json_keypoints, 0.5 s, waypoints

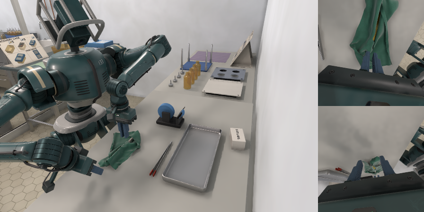R 416 -247 930, -15 55 -82, -96 -27 0, 50. L 366 -54 939, 0 0 -100, -97 -24 0, 9. Base. Camera 933 -485 1440, -57 67 -48, 77 63 -5
{"right": {"points": [433.6, -312.9, 1029.4, 449.6, -238.1, 930.5, 381.8, -256.8, 930.4]}, "left": {"points": [365.8, -54.3, 1058.6, 351.8, -57.6, 938.5, 380.1, -50.5, 938.6]}, "base": [0.0, 0.0, 0.000]}

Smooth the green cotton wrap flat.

{"right": {"points": [433.3, -312.1, 1030.0, 449.7, -238.1, 930.5, 381.9, -256.8, 930.4]}, "left": {"points": [370.4, -63.2, 1035.8, 356.1, -66.0, 915.8, 385.1, -59.7, 915.9]}, "base": [0.1, 0.0, 0.000]}
